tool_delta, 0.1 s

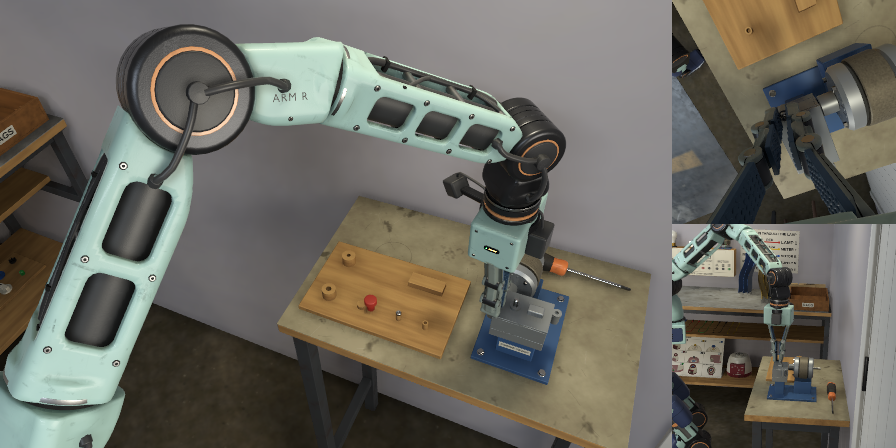R 172 658 486, 2 100 1, 55 -2 84, 8. Base. Camera 773, -5 71 70, 100 8 0

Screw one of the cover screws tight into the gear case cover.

R500500500501499560492 B500500500
